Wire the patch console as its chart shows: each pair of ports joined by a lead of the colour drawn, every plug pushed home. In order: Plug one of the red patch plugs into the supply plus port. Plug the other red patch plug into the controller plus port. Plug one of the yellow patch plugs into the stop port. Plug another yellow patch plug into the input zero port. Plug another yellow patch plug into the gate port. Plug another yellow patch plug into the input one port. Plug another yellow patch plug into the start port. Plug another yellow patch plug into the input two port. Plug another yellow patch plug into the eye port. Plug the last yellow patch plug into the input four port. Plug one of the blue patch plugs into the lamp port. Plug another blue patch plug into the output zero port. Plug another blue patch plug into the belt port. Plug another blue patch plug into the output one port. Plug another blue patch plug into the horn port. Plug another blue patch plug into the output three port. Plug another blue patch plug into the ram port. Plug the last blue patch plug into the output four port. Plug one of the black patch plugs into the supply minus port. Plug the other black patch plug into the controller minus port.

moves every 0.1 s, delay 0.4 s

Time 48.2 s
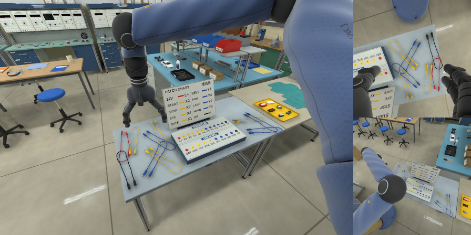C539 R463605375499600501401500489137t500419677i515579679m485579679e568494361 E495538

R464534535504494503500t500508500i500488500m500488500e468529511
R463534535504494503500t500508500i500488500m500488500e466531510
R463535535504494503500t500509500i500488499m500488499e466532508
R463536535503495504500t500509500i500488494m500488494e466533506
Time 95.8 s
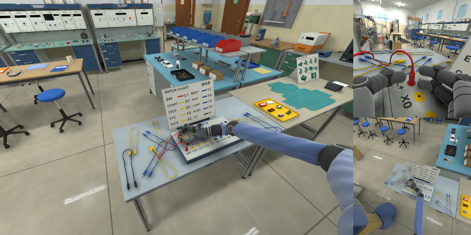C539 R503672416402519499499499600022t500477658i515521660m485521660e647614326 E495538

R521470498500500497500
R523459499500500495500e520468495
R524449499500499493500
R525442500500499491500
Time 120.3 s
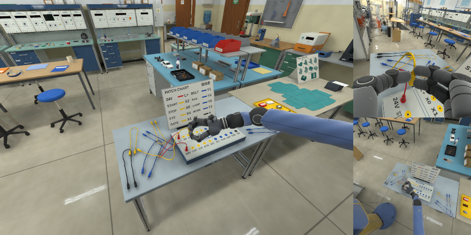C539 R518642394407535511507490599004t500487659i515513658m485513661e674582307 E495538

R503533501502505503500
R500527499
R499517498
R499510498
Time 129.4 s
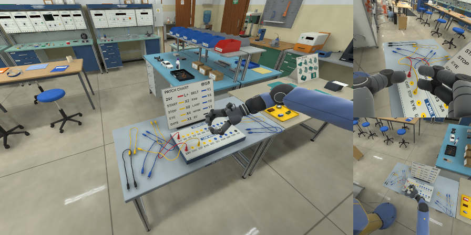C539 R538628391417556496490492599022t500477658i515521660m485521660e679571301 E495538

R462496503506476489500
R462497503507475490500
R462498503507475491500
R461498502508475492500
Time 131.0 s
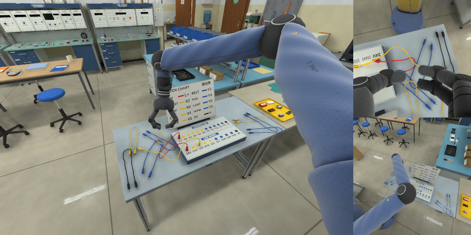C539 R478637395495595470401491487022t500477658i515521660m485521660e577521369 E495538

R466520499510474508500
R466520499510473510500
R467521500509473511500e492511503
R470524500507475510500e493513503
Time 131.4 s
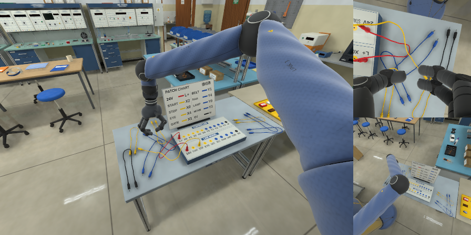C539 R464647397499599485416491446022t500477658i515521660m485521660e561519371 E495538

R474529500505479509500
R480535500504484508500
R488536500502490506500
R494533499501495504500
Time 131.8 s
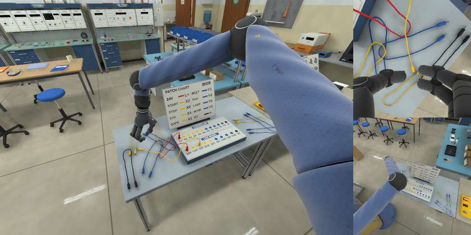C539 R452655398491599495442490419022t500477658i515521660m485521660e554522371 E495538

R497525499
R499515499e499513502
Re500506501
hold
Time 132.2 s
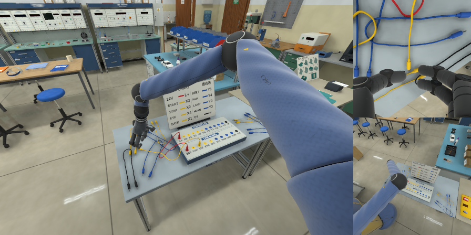C539 R443671398482598496467490406022t500477658i515521660m485521660e550532373 E495538

hold
hold
hold
R499503500
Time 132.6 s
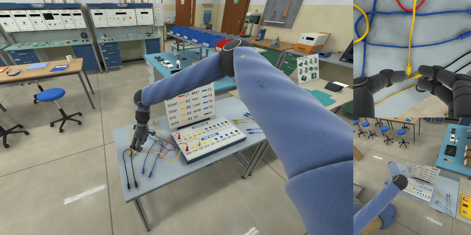C539 R442678398481598496467490406022t500477658i515521660m485521660e550537374 E495538

R499508501
R498513502500501500500
R498516501
R499517500
R499515500e497512501
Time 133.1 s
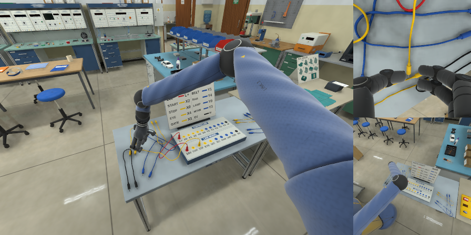C539 R442678399481598496467490406022t500477658i515521660m485521660e550538374 E495538

R499510499e495507500
R499505498
R500501499
R500500499
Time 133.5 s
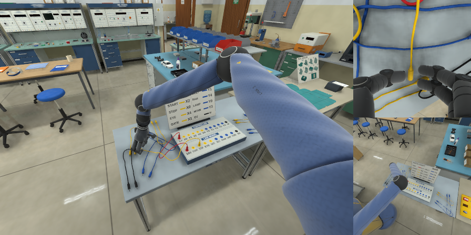C539 R442684399481598496466490406022t500477658i515521660m485521660e548543375 E495538

hold
Rt500500501
Rt500505501i500496500m500496500
Rt500506501i500495500m500495500
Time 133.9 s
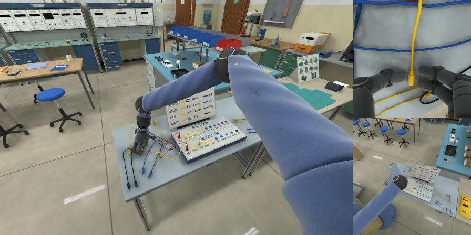C539 R442687399481598496466490406021t500477658i515521660m485521660e547544375 E495538

Ri500495500m500495500
Rt500503500i500495500m500495500
Rt500503500i500495500m500495500
Ri500495500m500495500
Rt500503500i500495500m500495500
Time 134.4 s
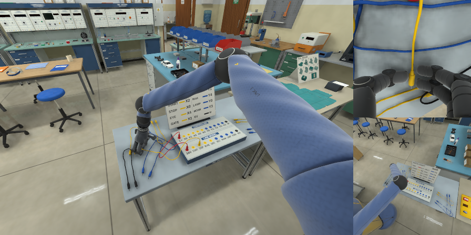C539 R442687400481598496466490406013t500482659i515517660m485518660e547544375 E495538

Rt500499500i500496501m500501500
Rt500502498i500498499m500497498
Rt500504498i500498499m500496498
Rt500504498
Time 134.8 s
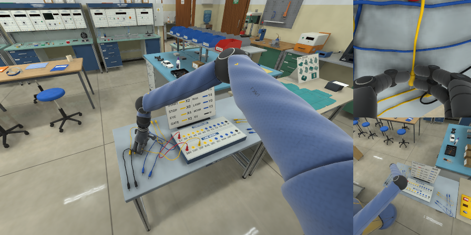C539 R442687400481598496466490406006t500485659i515512660m485513660e547544375 E495538

hold
hold
Rt500502499i500499499m500498499
Rt500499500i500503500m500501500
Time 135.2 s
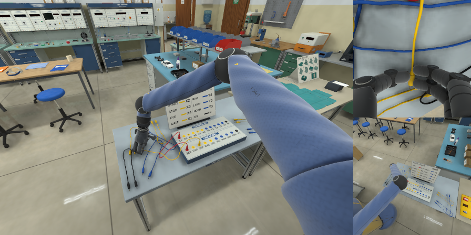C539 R442687400481598496466490406004t500485658i515511660m485512660e547544375 E495538

Rt500495500i500507500m500506500
Rt500494501i500508501m500507500
Ri500507501m500507500
Rt500496501i500506501m500503500
Rt500496501
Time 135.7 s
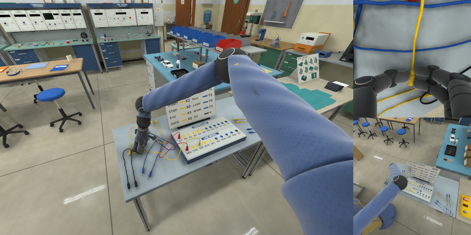C539 R442687400480598496466490406006t500484658i515512659m485513660e547544375 E495538

hold
hold
hold
hold
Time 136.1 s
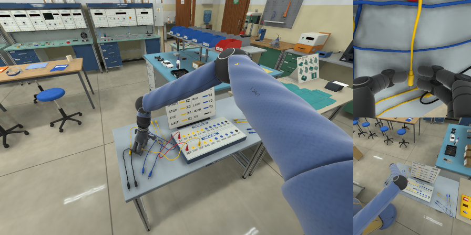C539 R442687400481598496466490406017t500480658i515519660m485520660e547544375 E495538

hold
Rt500505501i500496500m500495500
Ri500495500
Rt500505500m500495500
Rt500504500i500495500m500495500
Ri500495500m500495500
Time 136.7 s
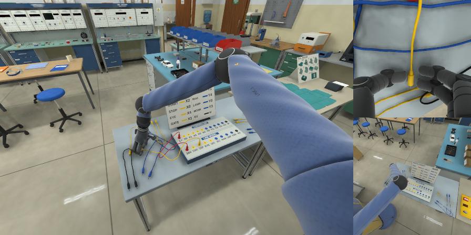C539 R442687400481598496466490406020t500478658i515521660m485520660e547544375 E495538

Rt500503500m500495500
Rt500498500i500496501m500501500
Ri500495501
Ri500495500
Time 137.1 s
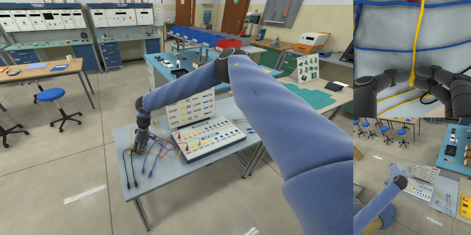C539 R442687400481598496466490406009t500484658i515516660m485514660e547544375 E495538

Ri500495500
Rt500504498i500499499m500497498
hold
hold
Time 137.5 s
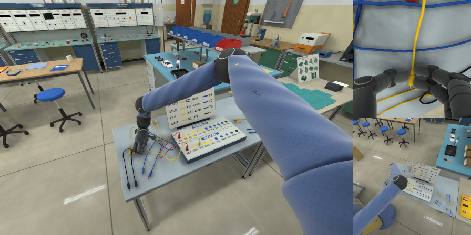C539 R442687400481598496466490406007t500483659i515511660m485513660e547544375 E495538

Rt500504499i500499500m500497499
Rm500496499
Rt500504498i500498499
Rt500505498i500497499
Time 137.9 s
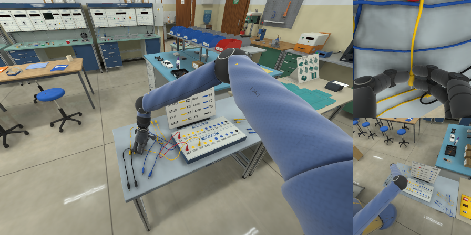C539 R442687400481598496466490406005t500484658i515509659m485513660e547544375 E495538

Ri500496499m500495498
hold
Rt500506497i500495498m500494497
hold
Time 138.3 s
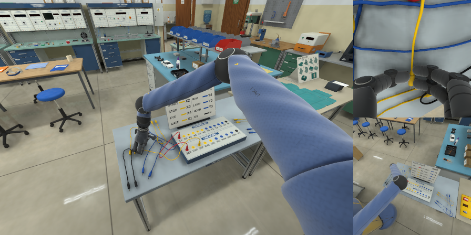C539 R442687400481598496466490406004t500484658i515510659m485513660e547544375 E495538

Rt500507497m500493497
hold
Rt500508496i500494497m500493496
hold
Rt500509495i500493497m500492496
hold
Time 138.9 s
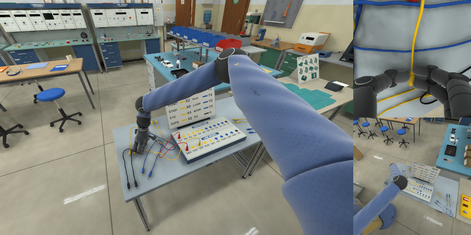C539 R442687400481598496466490406004t500485658i515510660m485512660e547544375 E495538

Rt500510494i500492496m500491495
R499499499
R499496499
R500490499500501500500t500512493i500491495m500490494
R501481499t500510494i500492496m500491495
R502473499500505500500
R503468500500510500500
R505468500500517500500e514486499
R507471501500524500500t500512493i500491495m500490494e515489499
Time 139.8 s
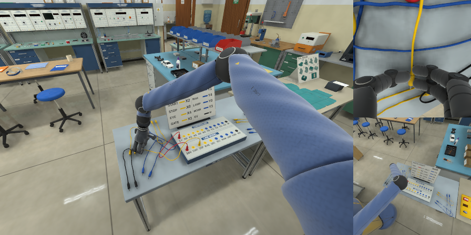C539 R442686399480598496466490407003t500485658i515509660m485512660e548543375 E495538

R507474501500528500500t500513493i500490495m500488494
R509477501500531500500t500514491i500489494m500487493
R509478502500532499500
R509478503499532499500t500515491e506494499
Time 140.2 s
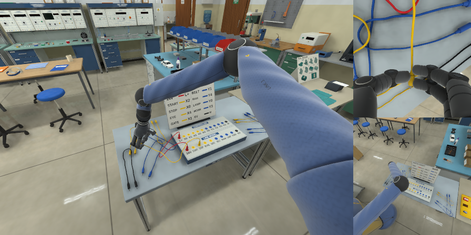C539 R444674400480598500452490413003t500485658i515509660m485512660e554537374 E495538

R510478503499532500500i500489494
R510478502500532500500
R511478502499531499500
R511478503498531499500e498493499
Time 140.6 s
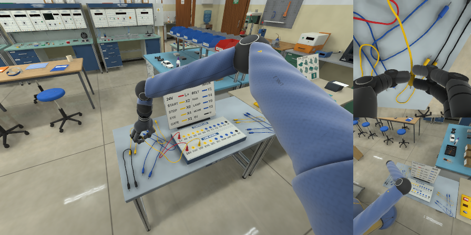C539 R448663401482598509418490444003t500485659i515509660m485512661e561534374 E495538

R513479504496531499500e500494499
R515480504493530500500e506498499
R518482504490529502500e513505500
R519484505489528503500e517497498
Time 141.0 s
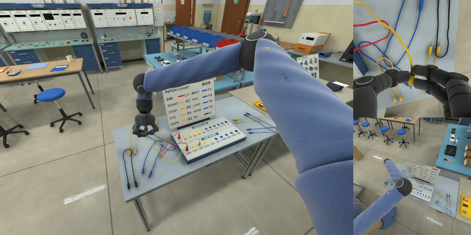C539 R453654403487598515401489489003t500486659i515509660m485513661e564532373 E495538

R520485506488528505500e521492496
R519483506488528506500e531500496
R521483506489527508500e541512496
R522484506490526510500
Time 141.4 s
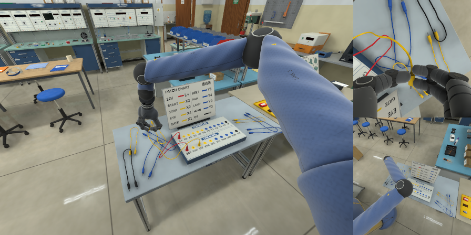C539 R460646405492599510407489536003t500486659i515509660m485513661e568530373 E495538

R525488506489522513500t500513492m500487493
R527490507488516516500t500515491i500488493m500486493
R531494509486510521500e566547483
R533498510485504525500
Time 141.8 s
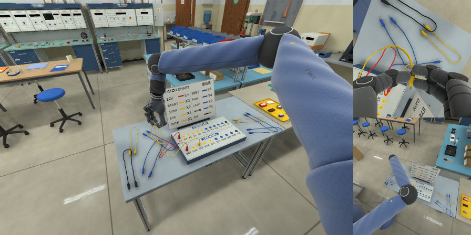C539 R469639408484599497432491573002t500486659i515509660m485513661e582529371 E495538

R536503510485500528500
R535505509485498529500
R535508509484498530500
R535513509484498530500
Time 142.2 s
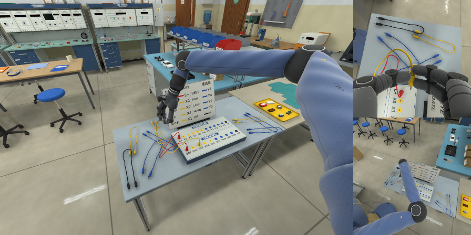C539 R479635410464593489454493588002t500486659i515509660m485513661e608543365 E495538

R532520509486499528500
R527526508487499525500
R519533504490499520500
R512539502493500514500e488534501
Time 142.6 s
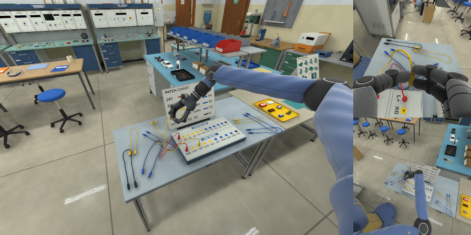C539 R495637415428562468457496590002t500486659i515509661m485513661e628566355 E495538

R505538501497500509500e486525503
R501533500499500504500t500514491i500489493
R499526499t500511493i500491494m500489494
R498517499
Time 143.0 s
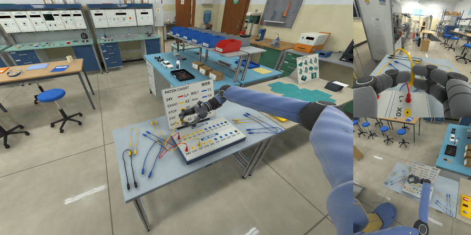C539 R507647418413526458457498590002t500486659i515509661m485512661e630585351 E495538

R499508499
hold
hold
hold
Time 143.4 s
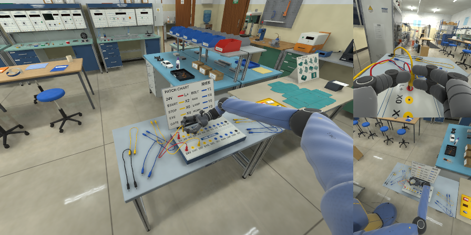C539 R509661419411517457457498590002t500486659i515509661m485513661e625592352 E495538

R500500498
R501502498499500501500
R502503498499500502500
R501503499499500502500
R500503499499500502500
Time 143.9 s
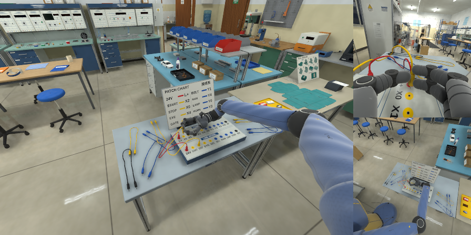C539 R509663419411517458457498590002t500486659i515509661m485513661e624593352 E495538

R499504498
R499504498
R500503499
R500502499
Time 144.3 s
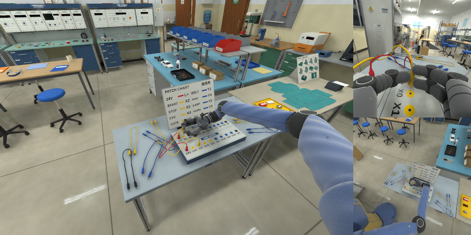C539 R510665419411515458457498590002t500486659i515509661m485513661e624594352 E495538

R499502499
R499502499
R499501499
R499501499
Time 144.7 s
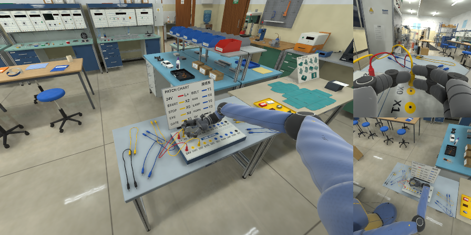C539 R510667419411513457457498590002t500486659i515509661m485513661e623596352 E495538

hold
Rt500513492i500490494m500488493
Rt500514491i500488493m500486492
Rt500515490i500487492m500485492
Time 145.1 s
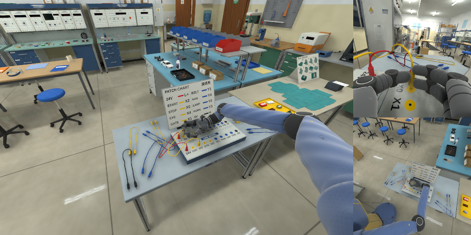C539 R510668419411513457457498590002t500486659i515509661m485513661e622596353 E495538

R500499498
R500502499
R500504499
R500505499
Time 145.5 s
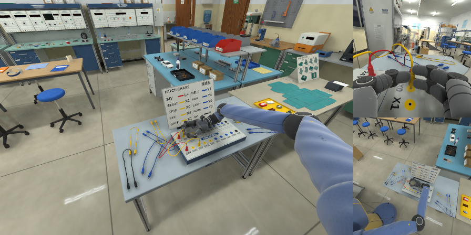C539 R510669419411513457457498590002t500486659i515509661m485513661e622596353 E495538

R499505499
R499506499
R500508499
R500509499
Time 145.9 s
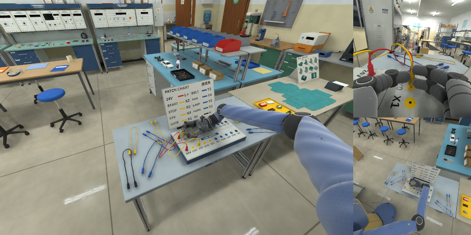C539 R510670419411513457457498590002t500486659i515509661m485513662e621597353 E495538

R500507499
R499499499500500500500
hold
hold
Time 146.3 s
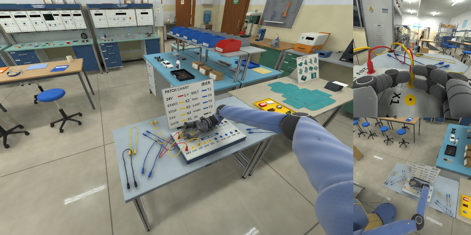C539 R510671420411513457457498590002t500486659i515509661m485512662e620597354 E495538

hold
hold
hold
R499499499500501499500t500516490
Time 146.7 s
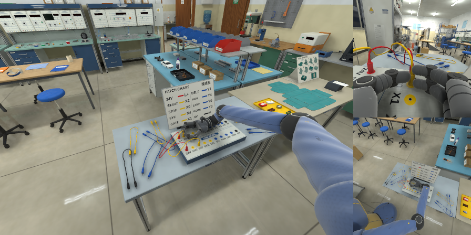C539 R510671420411513457457498590002t500486659i515509661m485512662e620598354 E495538

Rt500512492i500492494m500489493
Rt500502497i500502497m500499496
Rt500493500i500510499m500507498
Rt500491501i500511500m500509499
Rt500491501i500511501m500509500
